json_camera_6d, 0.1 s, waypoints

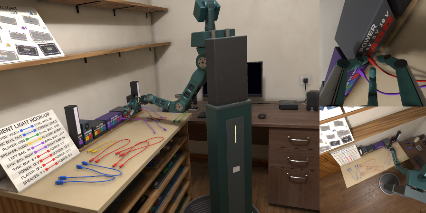R -242 65 2031, -54 71 45, 75 65 -13, 28, tips 0 -22 153, 20 11 154, -20 12 153. Base. Camera 1426, -9 -96 -25
{"arm": {"position": [-0.242, 0.065, 2.031], "rotation": [0.383, -0.268, 0.884, 0.748, 0.652, -0.126], "gripper": 0.028, "thumb": [0.000, -0.022, 0.153], "index": [0.020, 0.011, 0.154], "middle": [-0.020, 0.012, 0.153]}, "base": [0.000, 0.000, 0.000]}

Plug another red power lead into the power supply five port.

{"arm": {"position": [-0.221, 0.019, 1.978], "rotation": [0.206, -0.334, 0.920, 0.793, 0.607, 0.043], "gripper": 0.023, "thumb": [0.000, -0.020, 0.153], "index": [0.017, 0.010, 0.153], "middle": [-0.018, 0.010, 0.152]}, "base": [0.000, 0.000, 0.000]}
